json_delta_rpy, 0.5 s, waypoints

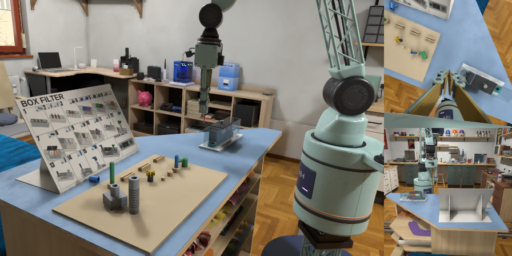R 546 -118 204, 2 2 -100, -35 -94 -2, 2. Base. Camera 751 1014 465, -14 -95 -29, -99 13 6

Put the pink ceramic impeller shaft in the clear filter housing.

{"arm": {"position": {"x": -117.1, "y": -160.9, "z": -11.7}, "rotation": {"roll": -1.4, "pitch": 0.7, "yaw": -11.4}, "grip": 0.00}, "base": {"forward": 0.0, "left": 0.1, "turn_left": 0.0}}
